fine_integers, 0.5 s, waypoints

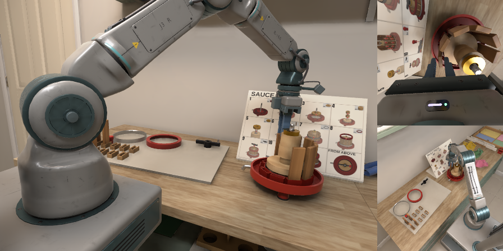R 581 -340 155, 0 0 -100, -94 -34 0, 20. Base. Camera -193 -337 344, 89 38 -24, 41 -91 4
58097,-34043,15503,-25662,18090,-32,2011,0,0,0

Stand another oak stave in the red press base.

57387,-27856,22046,-26866,16212,-57,2011,-2,0,-5
